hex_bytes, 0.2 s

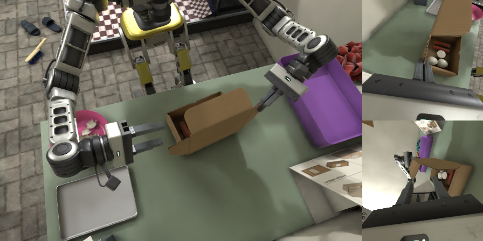R -37 470 137, 90 25 34, -8 89 -44, 50. L 267 523 245, -57 65 -50, -57 13 81, 2. Base. Camera 1498, 4 94 35, 100 -4 0

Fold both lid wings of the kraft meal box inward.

83482678C68E7DA4B38B9800800800800800800FFF800800800
